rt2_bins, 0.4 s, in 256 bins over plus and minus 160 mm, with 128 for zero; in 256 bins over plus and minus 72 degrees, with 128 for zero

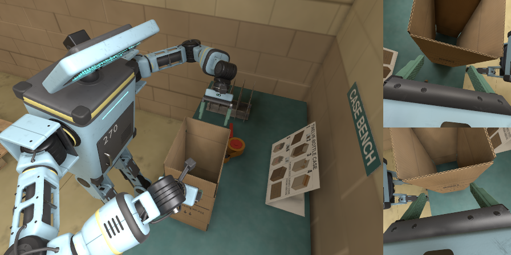R 449 -173 423, 0 57 -82, 100 0 0, 100. L 451 171 423, 0 -57 -82, -100 0 1, 100. Base. Camera 569 -507 1070, -21 66 -72, 94 33 4

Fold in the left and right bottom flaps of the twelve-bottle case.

0 133 144 125 128 128 125 24 121 117 125 128 128 124 22 128 128 128
